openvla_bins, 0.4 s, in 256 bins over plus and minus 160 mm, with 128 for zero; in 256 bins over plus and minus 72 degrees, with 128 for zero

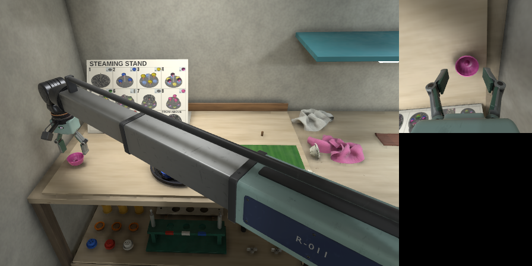R -440 60 1004, 3 84 55, -99 -6 14, 73. Base. Camera 1456, -3 -84 -55

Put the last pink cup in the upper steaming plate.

127 132 130 128 129 128 193 128 128 128
